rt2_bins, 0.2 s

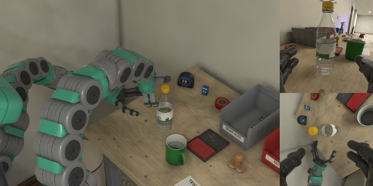R 544 -215 287, 54 -1 -84, -80 -30 -52, 79, tips 0 -49 146, 12 48 147, -12 48 146. L 653 -119 100, 0 -100 0, -100 0 0, 110, tips 0 64 146, 12 -62 147, -12 -63 147. Camera -618 -692 1362, 69 31 -65, 40 -92 -2

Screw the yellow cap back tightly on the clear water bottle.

1 128 128 128 128 128 128 94 128 128 128 128 128 128 128 128 128 128 128 128 128 128 128 33 128 128 128 128 128 128 128 128 128
